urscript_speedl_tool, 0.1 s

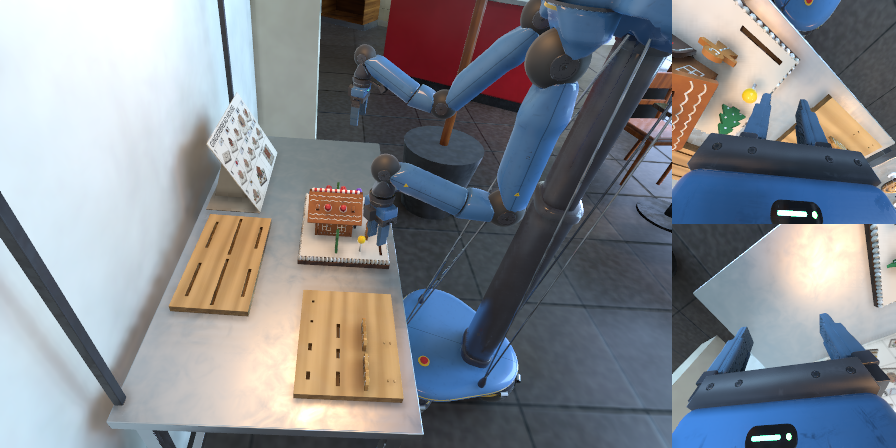R 129 633 1387, 0 100 0, -33 0 -94, 94. L 170 738 822, 3 100 -5, 49 -6 -87, 37. Base. Camera 872, 4 65 76, 100 -7 0

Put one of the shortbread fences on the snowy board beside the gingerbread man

speedl(in_tool([0.000, 0.000, 0.000, 0.00, 0.00, 0.00]), a=5) # right
rq_move(0) # right
speedl(in_tool([-0.174, 0.169, 0.011, 0.05, 0.06, -0.68]), a=5) # left
rq_move(156) # left
set_base([0.000, 0.000, 0.00])
